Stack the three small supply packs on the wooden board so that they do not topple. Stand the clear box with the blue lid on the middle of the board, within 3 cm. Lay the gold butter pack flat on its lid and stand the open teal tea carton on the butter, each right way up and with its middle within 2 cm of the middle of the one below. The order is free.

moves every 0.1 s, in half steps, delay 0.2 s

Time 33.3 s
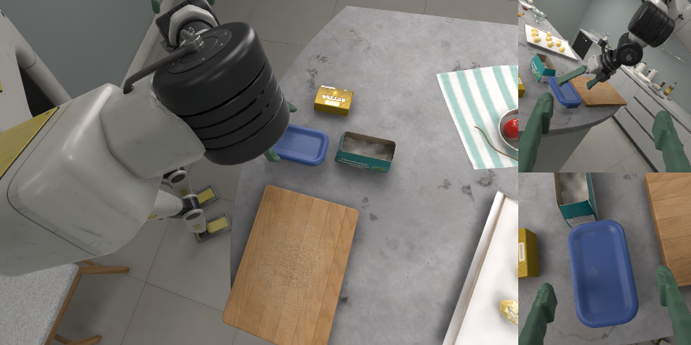C570 R492670331547587485468501405124e483561291 L438629400545512411420462454124e328631479

R517486500497500489500e481476531
hold
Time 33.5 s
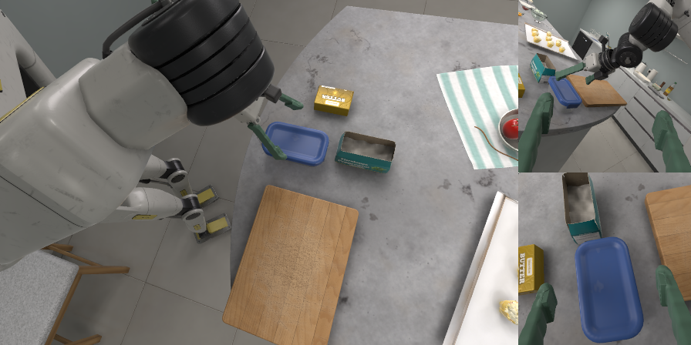C570 R496667331555582481467500405124e480556299 L438629400545512412420462454124e328631479

hold
R500500500
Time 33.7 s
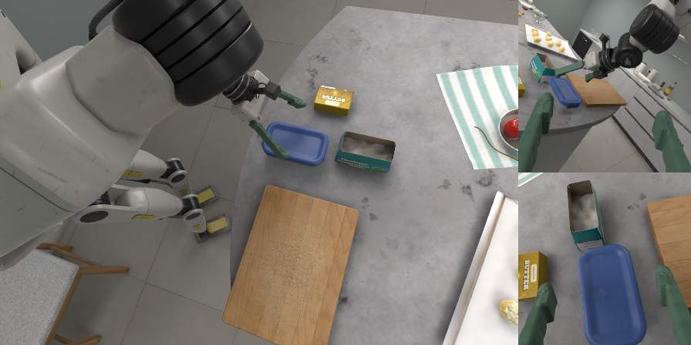C570 R498666330557580481467500405124e477553303 L438629400545512412420462454124e328631479

R500502500
R501516499e495500511
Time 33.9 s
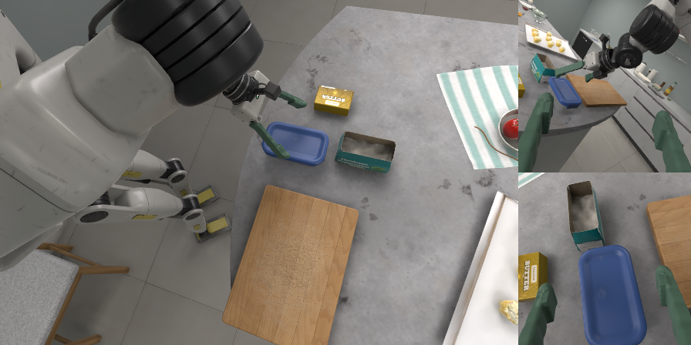C570 R498666330557580481467500405124e477553303 L438629400545513412420462454124e328631479

R506536494e490502524
R510552493e492514528
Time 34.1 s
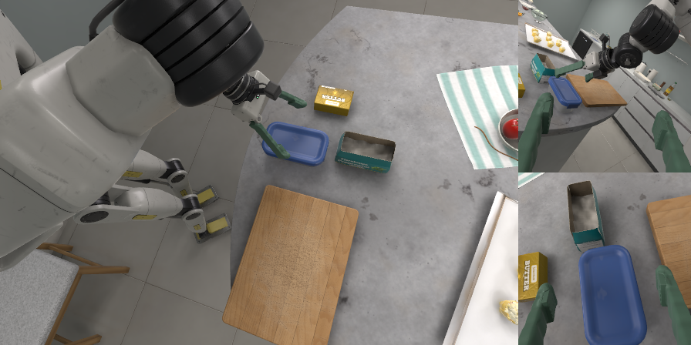C570 R498667330557580481467500405124e477553304 L438629400545513412420462454124e328631479

R511564494500498500500e502534518
R513562496
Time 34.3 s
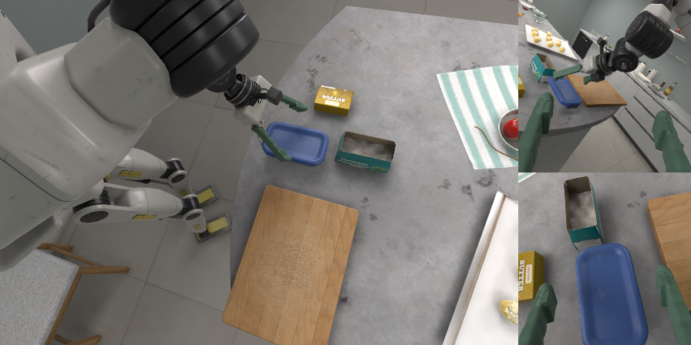C570 R499673329557580480467500406124e476555307 L438629400545513412420462454124e328632479

R513556496
R510548496
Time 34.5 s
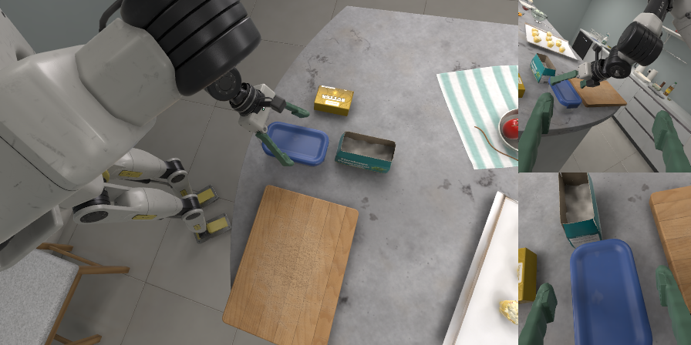C570 R500679329557579481468500405124e477559308 L438629400545512412420462454124e328631479

R507538498
R504528499
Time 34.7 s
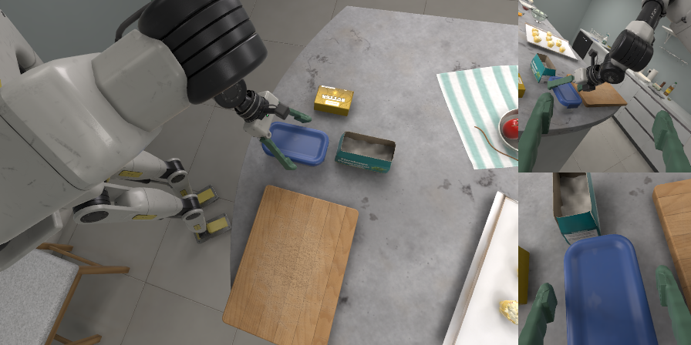C570 R501685329557580481468500405124e478564308 L438629400545513412420462454124e328631479

R503518500
R501510499
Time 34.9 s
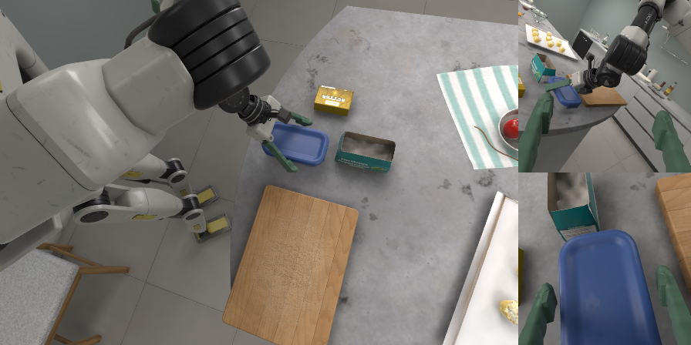C570 R502688328557580481468500405124e478567308 L438629400545513412420462454124e328631479

hold
hold
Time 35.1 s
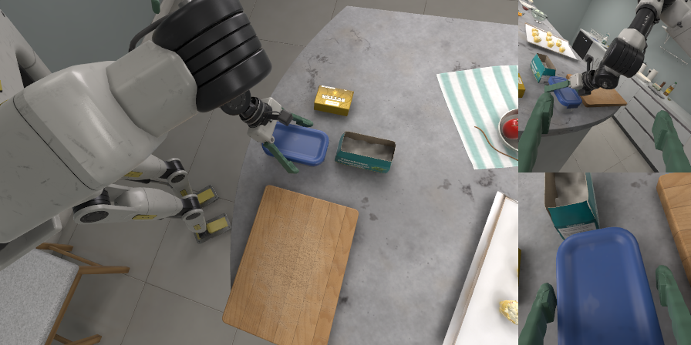C570 R502689328557580481468500405124e478568308 L438629400545513412420462454124e328631479

R499500501500500500473
hold
R500500500
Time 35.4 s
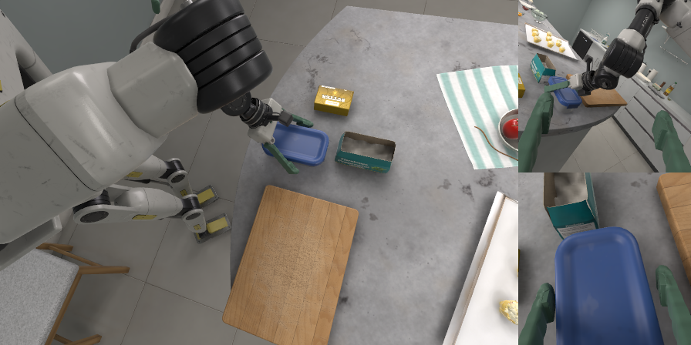C570 R502689328557580481468500405124e478568308 L438629400545512412420462454124e328631479

hold
hold
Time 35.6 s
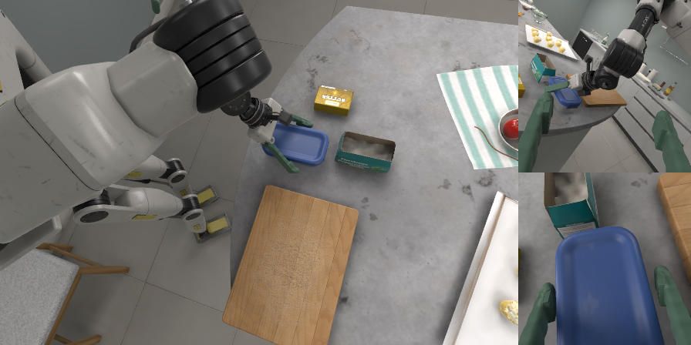C570 R502689328558580481468500405109e478568308 L438629400545512412420462454124e328631479

hold
hold
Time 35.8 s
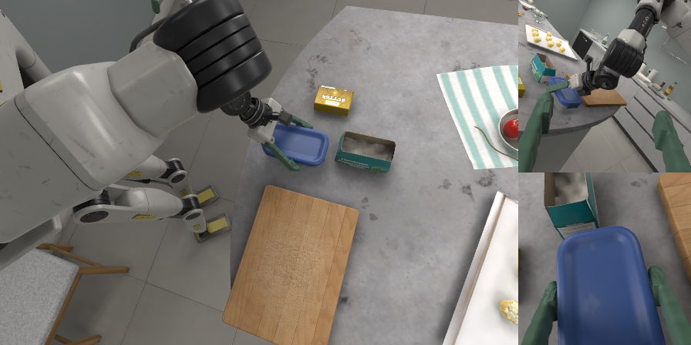C570 R502689328558580481468500405106e478568308 L438629400545512412420462454124e328631479

hold
R499480499
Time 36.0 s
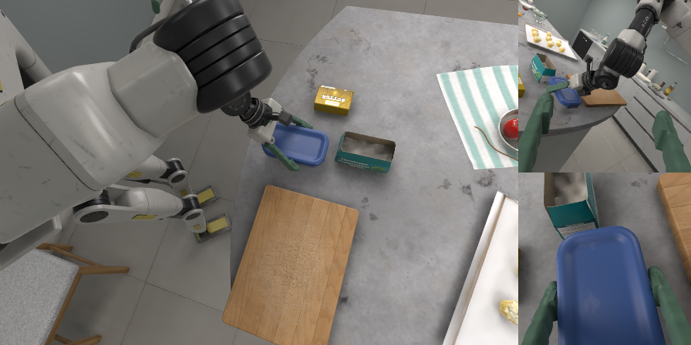C570 R502689328558580481468500405106e478568308 L438629400545512412420462454124e328631479

R498460493500498500500
R498448467500488500500e506444462
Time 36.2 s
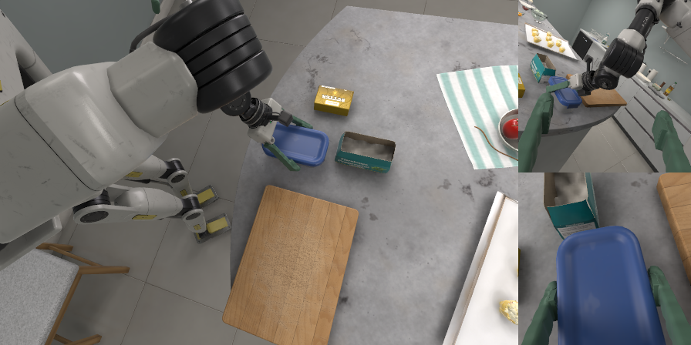C570 R502689328557580481468500405106e478568308 L438629400545512412420462454124e328631479

R496448438499476501500
R494458417499468501500
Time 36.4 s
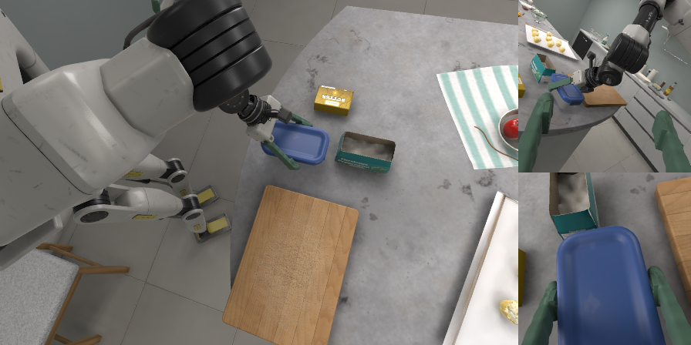C570 R502682326558579483472500404106e479561305 L438629401545512412420462454124e328631479

R494472408500464500500
R493488418500468500500
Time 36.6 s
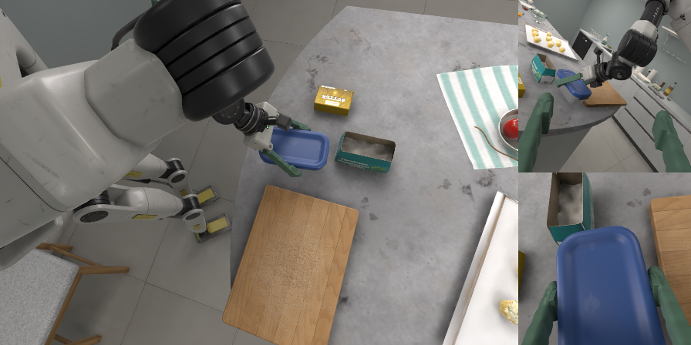C570 R501677317560580490483500401106e481555294 L438629401545512412420462454124e328631479

R493492435500474500500
R495494445500476500500e508504371
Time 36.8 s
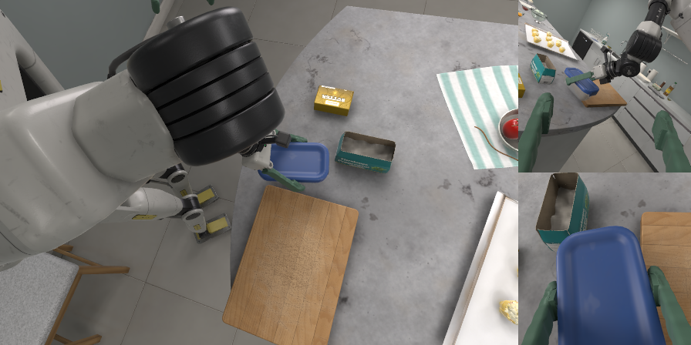C570 R500676308561579498496500400106e483553281 L438629400545512412420462454124e328631479

R495494453500478500500e502516360
R495498456500482500500e494524360
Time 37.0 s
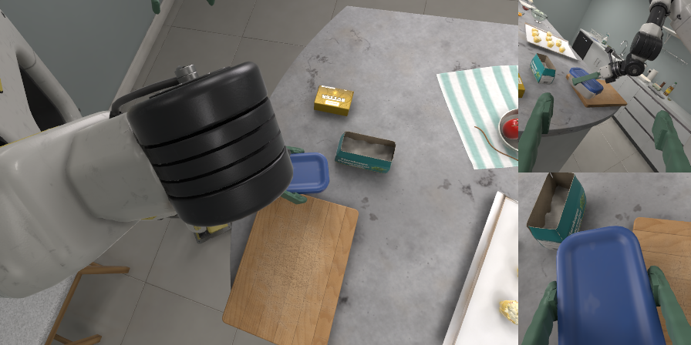C570 R500675302561579503505500400106e484553268 L438629400545512412420462454124e328632479

R497500460500484500500e485528360
R497498463500482500500
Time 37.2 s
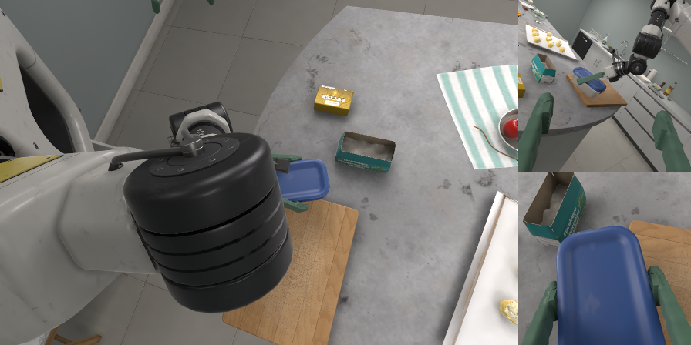C570 R499675297560580507512500401106e484556254 L438629400545512412420462454124e328631479

R497498463501482501500
R497496463501484501500
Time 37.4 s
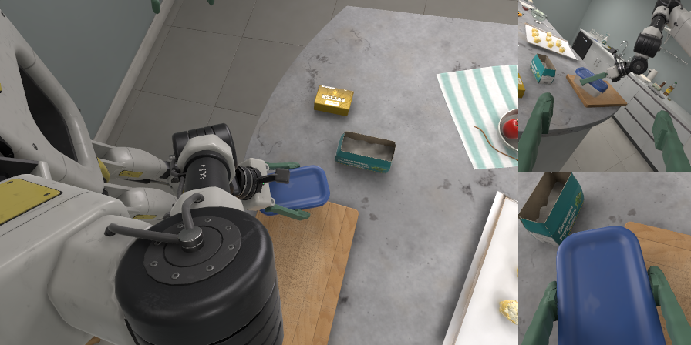C570 R499675294560580509516499401106e483557246 L438629400545513412420462454124e328631479

R494496463500484500500
R494496463500482500500
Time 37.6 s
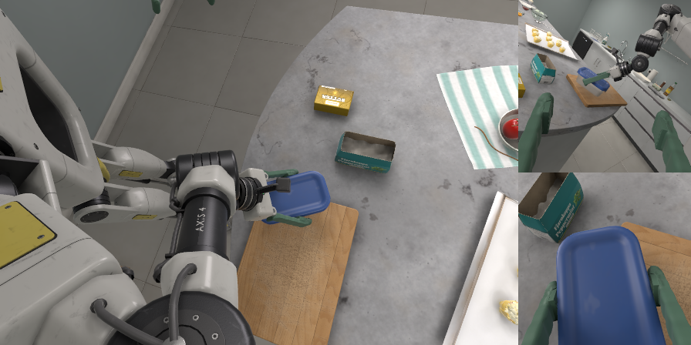C570 R499675290559580513522500402106e478561230 L438629401545512412420462454124e328631479

R497496466500482500500
R497498463501482499500
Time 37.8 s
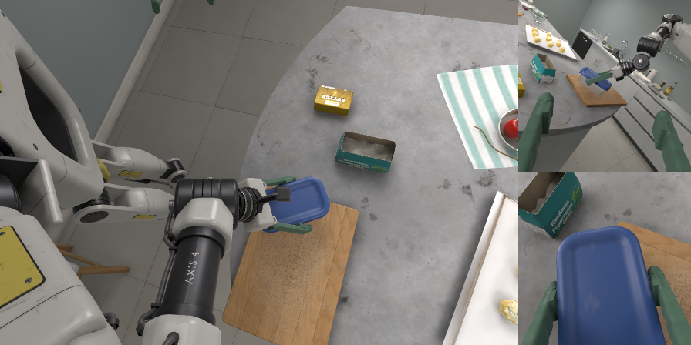C570 R498674285557580517529499404106e467568209 L438629400545512412420462454124e328631479

R497500460501482499500
R495500459501482499500
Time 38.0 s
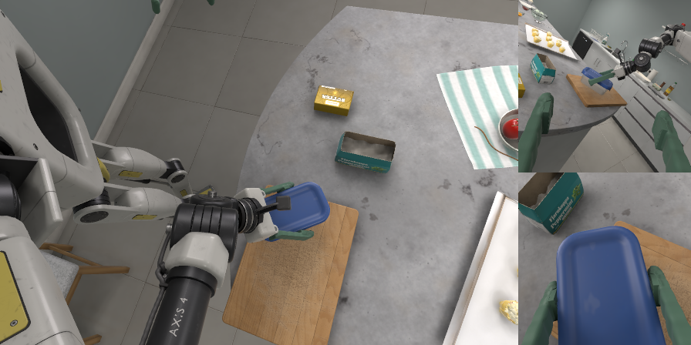C570 R498674281556580521536499407106e457574197 L438629400545512412420462454124e328631479

R495498459500482500500
R495500453500480500500e389558445
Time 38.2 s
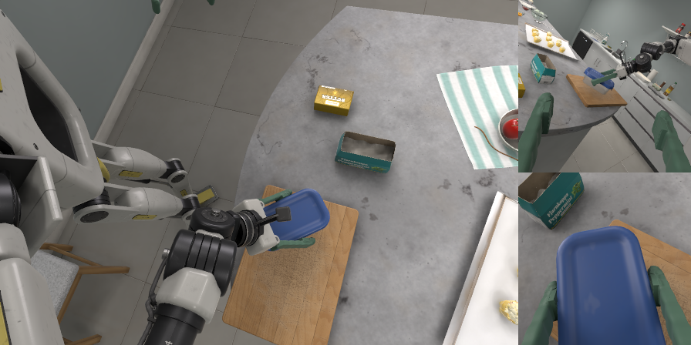C570 R497674277555580525542500409106e444582187 L438629400545512412420462454124e328631479

R493504441500478500500e383540451
R492512425500474500500e382520458
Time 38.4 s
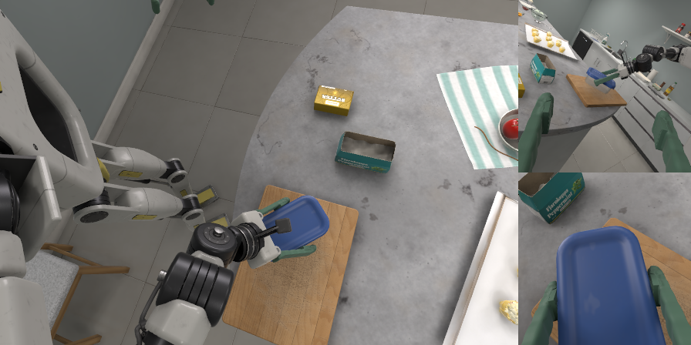C570 R497674274553580528546500411106e438586184 L438629400545512412420462454124e328631479

R493516429501474499500e408502472
R495524442499480499500
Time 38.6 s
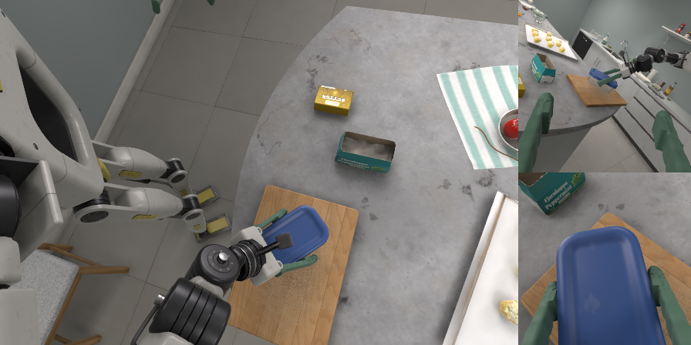C570 R496675267551580532554500416106e426590178 L438629401545512412420462454124e328631479

R497530466499488499500
R501522487500494500500
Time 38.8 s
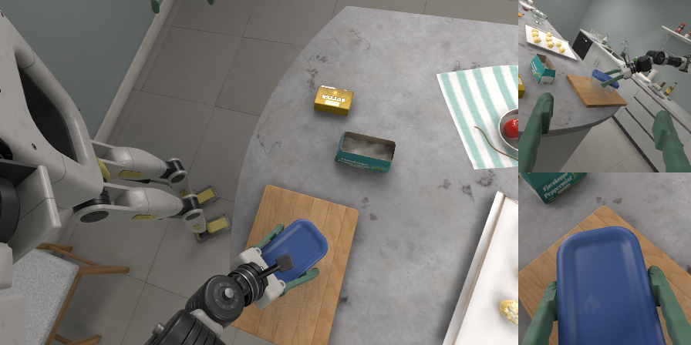C570 R495678258547580538563500422106e413590174 L438629400545513412420462454124e328632479

R500518497499496501500
hold
